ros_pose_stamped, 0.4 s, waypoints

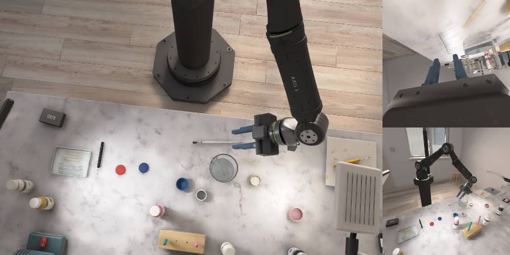R 260 551 54, 61 -47 -64, 61 79 0, 34. Camera 471 629 1007, -13 -19 -97, -79 61 -2
pose: {position: {x: 0.2600, y: 0.5506, z: 0.0542}, orientation: {x: 0.292, y: 0.858, z: -0.137, w: 0.401}}
gripper: {position: 0.0337}

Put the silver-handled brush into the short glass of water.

pose: {position: {x: 0.2714, y: 0.5411, z: 0.0156}, orientation: {x: 0.291, y: 0.858, z: -0.137, w: 0.401}}
